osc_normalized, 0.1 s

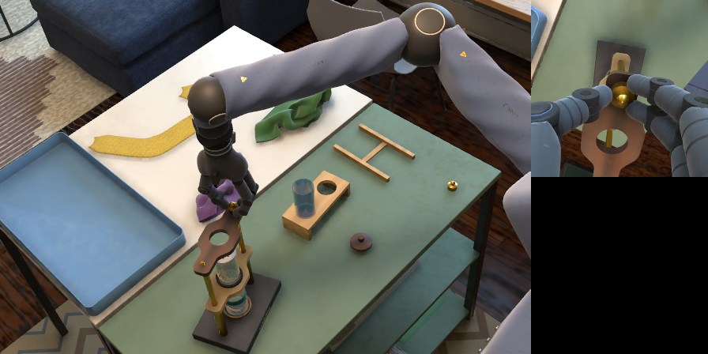R 767 193 338, 0 0 -100, -79 -61 0, 14, tips 0 -19 177, 15 17 178, -15 18 178. Camera -234 614 1576, 60 -31 -73, -56 -82 -11

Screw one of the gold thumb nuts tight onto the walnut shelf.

[-0.004, -0.001, -0.001, 0.003, -0.015, -0.125, 1.00, 0.000, 0.000, 0.000, 0.000, 0.000, 0.000, 0.000, 0.000, 0.000]
